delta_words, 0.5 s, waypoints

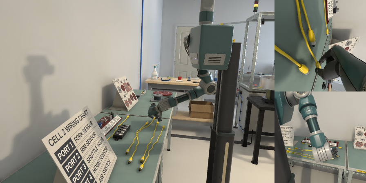R 148 506 1628, 26 67 69, -94 0 35, 1, tips 15 36 124, 16 60 125, 7 45 62, -10 43 55, -22 42 51. Base. Camera 535, 1 18 98, 100 -3 0

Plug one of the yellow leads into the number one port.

R left 1 down 10 away 1 tipaway 0 close 1t504516494i502484494m500500501r500501499l500500501 B500500500
